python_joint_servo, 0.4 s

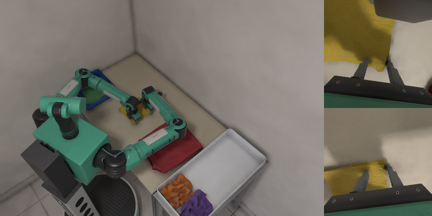R joints 82 22 -96 85 -96 78 82, 631 -51 18, 2 5 -100, -30 -95 -6, 50. L joints 83 16 -99 102 -101 84 -110, 503 -12 17, 2 6 -100, -31 -95 -7, 50. Torso joints 601. Base. Camera -299 -758 1543, 52 33 -79, 54 -84 0
right.servo_j([1.437, 0.383, -1.667, 1.484, -1.676, 1.357, 1.423])
right.gripper.move(0.050)
left.servo_j([1.450, 0.273, -1.731, 1.775, -1.756, 1.470, -1.926])
left.gripper.move(0.050)
torso.move(0.601)
base.move(0.000, 0.000, 0.000)

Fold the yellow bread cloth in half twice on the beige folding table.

right.servo_j([1.420, 0.376, -1.674, 1.466, -1.687, 1.343, 1.415])
left.servo_j([1.433, 0.272, -1.743, 1.761, -1.772, 1.455, -1.934])
